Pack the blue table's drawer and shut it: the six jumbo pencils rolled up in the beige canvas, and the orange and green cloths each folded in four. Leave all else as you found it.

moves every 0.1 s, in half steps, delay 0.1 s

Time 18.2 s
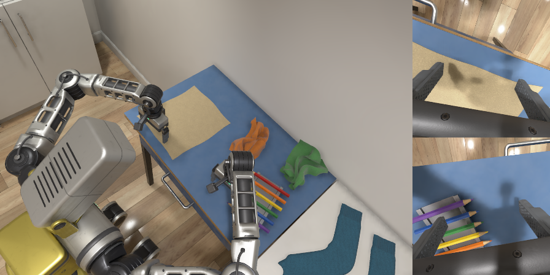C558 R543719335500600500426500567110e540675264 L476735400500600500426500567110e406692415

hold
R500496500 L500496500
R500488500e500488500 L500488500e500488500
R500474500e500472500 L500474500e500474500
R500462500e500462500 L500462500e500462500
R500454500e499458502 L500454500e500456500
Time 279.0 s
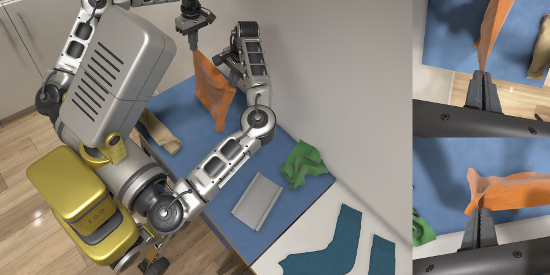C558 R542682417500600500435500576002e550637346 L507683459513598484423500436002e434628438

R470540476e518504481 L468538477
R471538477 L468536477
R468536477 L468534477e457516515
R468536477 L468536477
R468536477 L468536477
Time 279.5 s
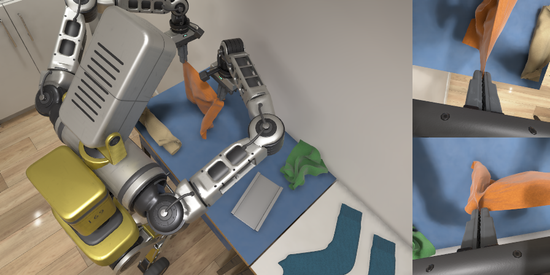C558 R533692411500600500435500576002e554639342 L498693452514598484423500436002e422631441

R469536475 L467534476
R467536473 L467532476
R466536474 L467534476e464516505
R467536476 L467534476e464524508
R469534475 L467534476e466522507
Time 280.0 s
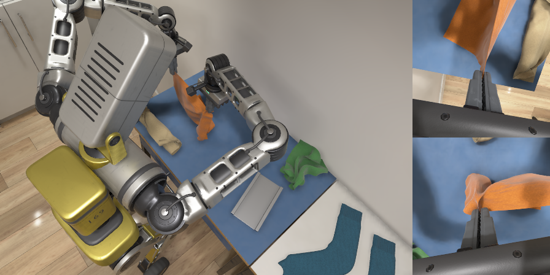C558 R524703404500600500435500576002e557642340 L489703445514598484423500436002e412635443

R469534475 L469534475
R469536475 L467536473
R469536475 L466536474e467522503
R469534475 L467534476e469532504
R467534473 L469534475
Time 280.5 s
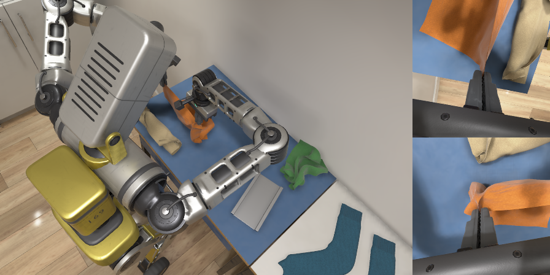C558 R515712397500600500435500576002e558645340 L480712438514598484423500436002e403641444

R467536473 L467536473
R467536473 L467534473
R469534475 L469534475e470532500
R471530477 L471532477
R475526479 L475526482
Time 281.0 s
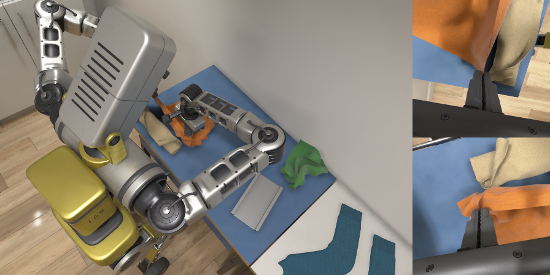C558 R507721390500600500435500576002e557648341 L472721432514598484423500436002e396646444

R484518485 L482518486
R489510491 L489512491
hold
hold
R500500500
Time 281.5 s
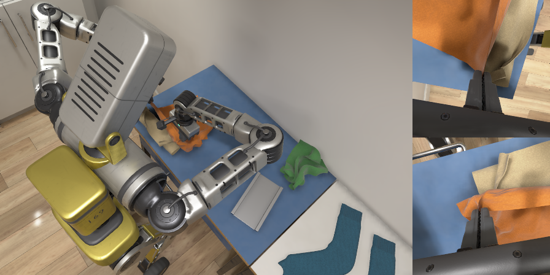C558 R504725388500600500435500576002e557649343 L469725429514598484423500436002e393649443

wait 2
R503494500 L501494501
R506486500 L504486502
R510474502 L510474502
R515462505 L514462503
R521456508 L521456505
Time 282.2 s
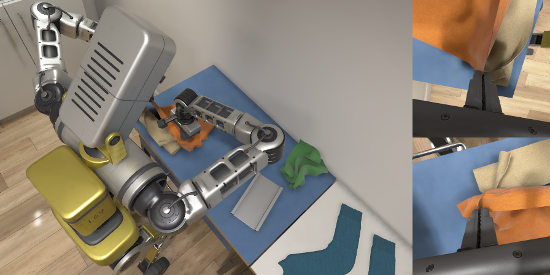C558 R505720388500600500435500576002e557647341 L470720429514598484423500436002e394647443

R527456508 L527456508
R529460511 L531460513
R535464514 L533464513
R537468517 L537466517e534476502
R539470519e502484487 L540470520
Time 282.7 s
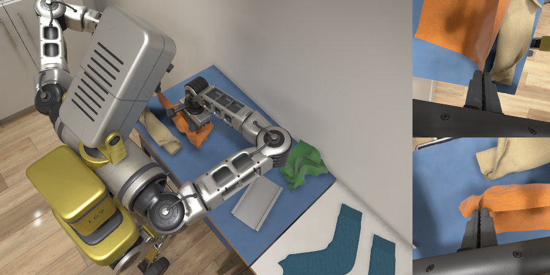C558 R512710391500600500435500576002e559643337 L477710432513598484423500436002e399644444

R540476520 L540476520
R540480520 L539482519
R530486516 L530488516
R521492511 L521492511
R511498506 L511496506
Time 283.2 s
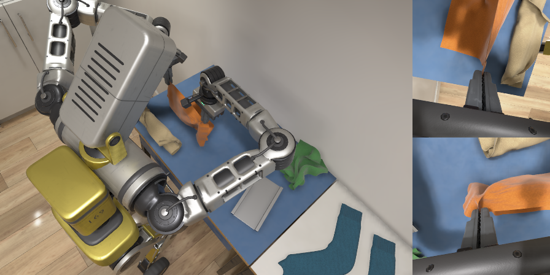C558 R523704396500600500435500576002e560641334 L488704437513598484423500436002e409640444

R504500502
hold
hold
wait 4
R506494500 L503494500
R511486501501500499500 L510486499
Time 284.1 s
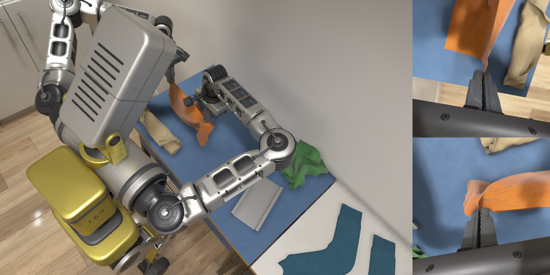C558 R524703396500600500435500576002e560641334 L489703438513598484423500436002e410639444

R523474501503500494500 L523476498
R535464500506498492500 L530466497
R543456499508496490500 L537460496
R545454496508496490500 L541458492
R548456494508496490500 L544458489
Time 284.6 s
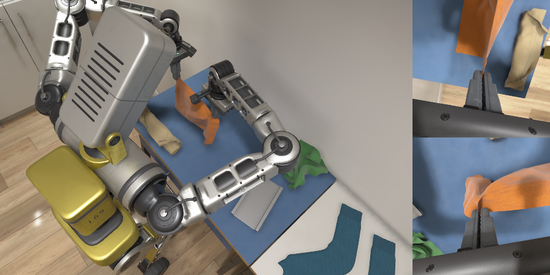C558 R533694397506600505434500575002e562637328 L497695437513598484423500436002e419635443

R553458492509496489500 L546460485e544474486
R554464488509496486500 L549466480
R557470483509496486500 L548472475
R559480479511494485500 L548482467
R559490473512494484500e514498441 L547492460
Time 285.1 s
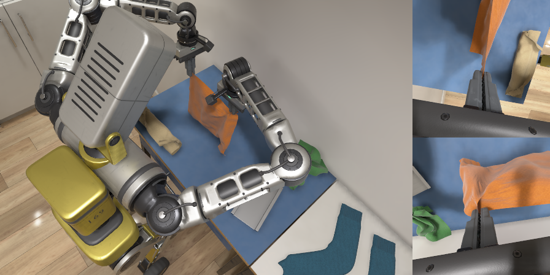C558 R548684393517597515431501572002e565634316 L510685432513598484423500436002e432630439

R560498467512494484500 L546498455
R557502464511494482500 L545500454
R554504464509494483500 L546502453
R553504463508494485500 L543506452
R549508458508494488500 L540508452e544494476
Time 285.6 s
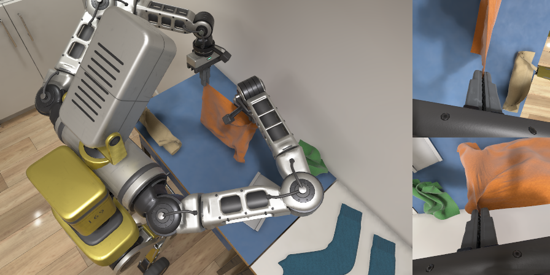C558 R564684384531591526427505568002e568638299 L523685419513598484423500436002e445630434

R540514458505494490500 L535514452
R516528458 L513528455
R490542460496498501500 L492544461
R478548464494498505500 L479548465
R476548465494498505500 L473548465
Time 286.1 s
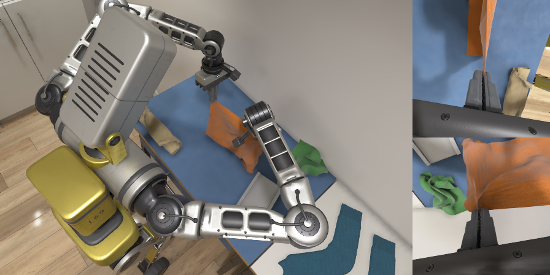C558 R568691372534589529425508565002e569644286 L527693407513598484423500436002e449630432

R475550466494500505500 L472548466
R472550466494500505500e499512482 L473548468
R472550466494500508500e498510483 L473548468
R472548466494500508500 L472548466
R473548465493500507500 L472550466
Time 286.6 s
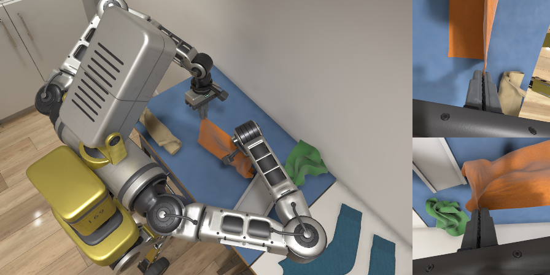C558 R562704364529592525424507565002e569647282 L520705398514598484423500436002e448632434

R473548465493500507500 L472548466e507500496
R473548465492500510500 L473548465
R473548465491498511500 L473546465
R473548465490498512500 L472548466
R472548466490500512500 L472548466
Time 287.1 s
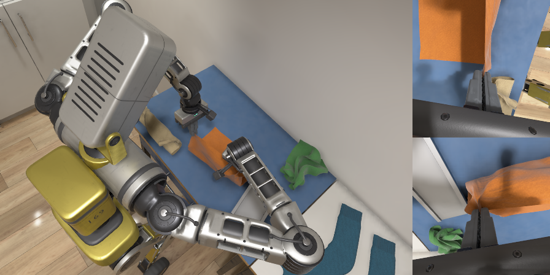C558 R553719353520596517423505564002e569654278 L512720387514598484423500436002e451634433

R472548466488500514500 L470548465
R472548466487500515500 L472546466
R473544468488500514500 L473542468
R476538471488500514500 L474538472
R481526479491500511500 L482526481
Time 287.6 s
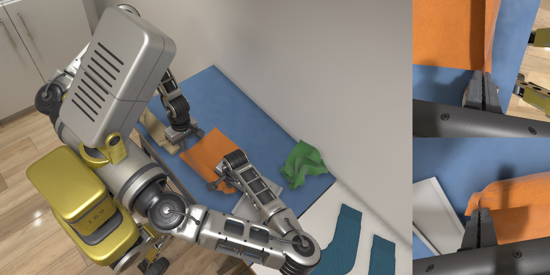C558 R546732344507600506423502564002e569658277 L504732378513598484423500436002e458636430

R488516490495500507500 L489516488
R495508494
R499502499499500501500 L499502499
hold
hold
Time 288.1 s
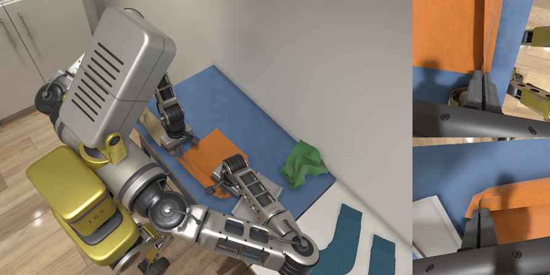C558 R543735342503600502423501564002e569659277 L502736376513598484423500436002e459637429

hold
R500500500500500500510
R500500500500500500506
R499498499500500500516
hold
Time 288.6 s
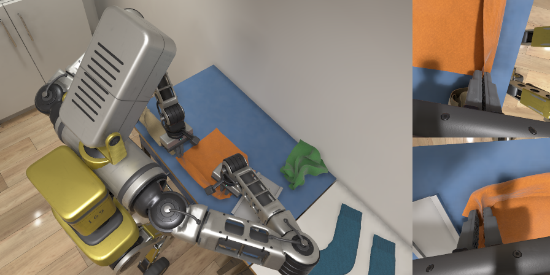C558 R543735342503600502423501564018e569659277 L502736376513598484423500436002e459637429

R499494496500500500511
R495482491
R496466493500500500503
R506450503e496478493
R516442518
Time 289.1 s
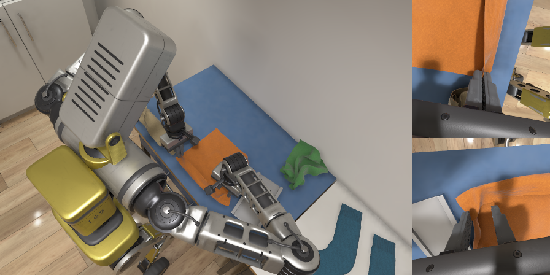C558 R543727341503600502423501564032e568656274 L502735376513598484423500436002e459637429

R527448532
R535460547
R538474557499504501500
R541486560499510501500
R540494561499510501500
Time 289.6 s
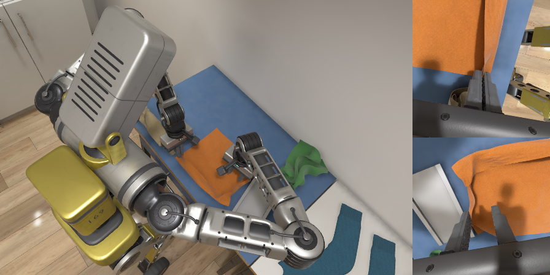C558 R553717354502600501425501567032e570651284 L502736376513598484423500436002e459637429

R538498563500510503500e506486557
R538500563500512503500
R536500557500510500500
R528500542500506500500
R517500525500504500500
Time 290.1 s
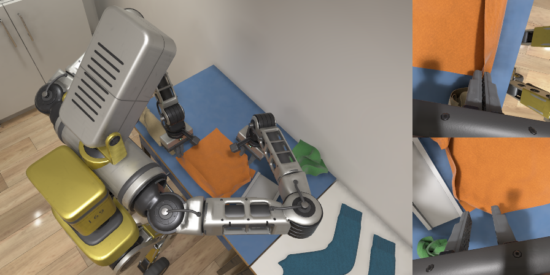C558 R562717369500600500432500573032e571650299 L502736376513598484423500436002e459637429

R507500510
hold
hold
R504506499500506500496
R509514498500514500490
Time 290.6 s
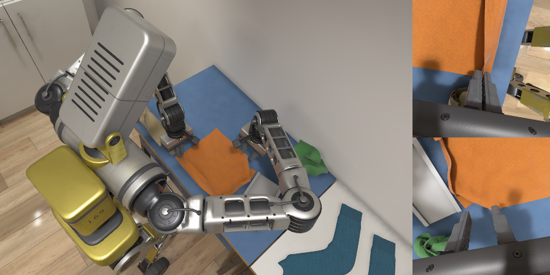C558 R564717370500600500434500575032e571650300 L502736376513598484423500436002e459637429

R513522496500522500500
R517528495500528500494
R519532494500530500500
R519532494500532500494
R517530495500532500500
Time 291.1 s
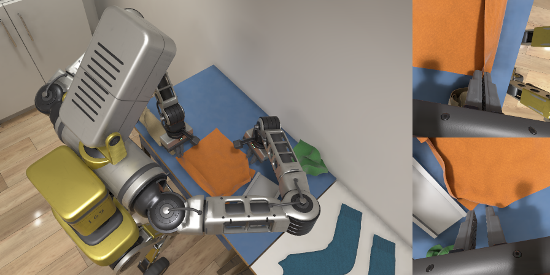C558 R568725369500600500455500589009e572653299 L502736376513598484423500436002e459637429

R517530495501530499500
R519532494501530499500
R519532494500530500491
R514534495500526500500
R510534496500520500500e500506506
